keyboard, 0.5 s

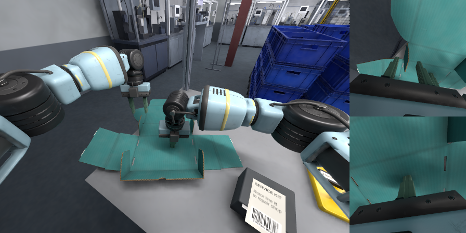R -9 419 296, -7 100 1, 100 7 2, 0. L -160 330 419, 1 98 -21, 100 0 2, 46. Base. Head 0 41. Camera 433, 0 66 75, 100 0 0

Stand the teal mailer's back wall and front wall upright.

L> a2 f57 s10 x4
